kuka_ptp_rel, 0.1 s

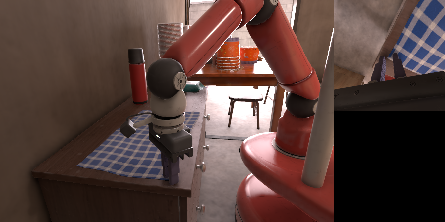R joints -68 32 28 92 -17 60 15, 78 537 473, 0 1 -100, 100 -7 0, 17. Torso joints 100. Camera -253 737 775, 80 -48 -35, -53 -85 -5

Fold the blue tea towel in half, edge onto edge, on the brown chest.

PTP_REL {A1 0.09, A2 0.02, A3 -0.01, A4 -0.02, A5 -0.02, A6 0.02, A7 -0.09}
GRIP(11.5)
